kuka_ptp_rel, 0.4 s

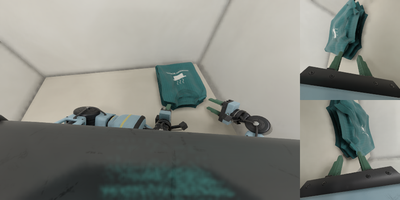R joints 9 13 23 118 -121 70 -123, 447 -321 876, 73 47 -50, 53 9 85, 45. L joints 64 9 -97 113 -17 -89 8, 393 -82 876, 83 -27 -48, -52 -9 -85, 45. Torso joints 468. Base. Camera 142 5 1372, 53 4 -85, 7 -100 0

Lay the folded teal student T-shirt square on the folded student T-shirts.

R: PTP_REL {A1 -1.06, A2 0.23, A3 1.33, A4 5.09, A5 -0.22, A6 2.41, A7 3.70}
R: GRIP(69.1)
L: PTP_REL {A1 0.83, A2 -0.30, A3 -0.10, A4 5.26, A5 0.81, A6 -6.19, A7 -1.16}
L: GRIP(69.7)
